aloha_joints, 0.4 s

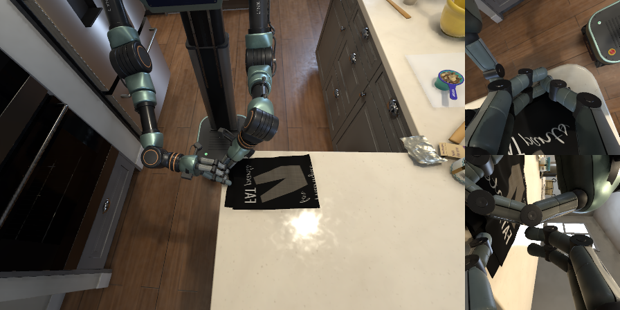R joints 44 -15 21 84 -65 -117, 612 159 1001, 16 98 -8, -4 9 100, 47, tips 0 -76 144, 12 -12 134, -12 -12 134. L joints 24 3 82 31 -102 -21, 548 146 946, 3 -47 -88, -88 40 -24, 0, tips 0 6 145, 12 -2 146, -12 -2 146. Torso joints 828. Camera 859 242 1586, -47 -11 -88, -6 99 -9
[0.413, 0.045, 1.438, 0.541, -1.786, -0.361, 0.00, 0.000, 0.006, 0.145, 0.012, -0.002, 0.146, -0.012, -0.002, 0.146, 0.762, -0.268, 0.375, 1.461, -1.136, -2.036, 0.38, 0.000, -0.076, 0.144, 0.012, -0.012, 0.134, -0.012, -0.012, 0.134, 0.828]

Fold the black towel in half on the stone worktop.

[0.414, 0.045, 1.437, 0.541, -1.786, -0.361, 0.00, 0.000, 0.000, 0.142, 0.012, 0.003, 0.144, -0.012, 0.002, 0.144, 0.748, -0.270, 0.388, 1.472, -1.124, -2.044, 0.36, 0.000, -0.078, 0.144, 0.012, -0.016, 0.130, -0.012, -0.016, 0.130, 0.828]
